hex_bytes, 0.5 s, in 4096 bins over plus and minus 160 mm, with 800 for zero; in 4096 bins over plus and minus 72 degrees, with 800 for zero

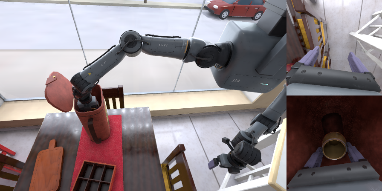R -275 699 475, 4 100 1, 96 -4 27, 76. L 446 718 181, 0 100 0, 99 0 -11, 94. Base. Camera 1700, 5 74 68, 100 -7 0

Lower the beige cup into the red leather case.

8057DDBC78058068003AD800800800800800800000800800800
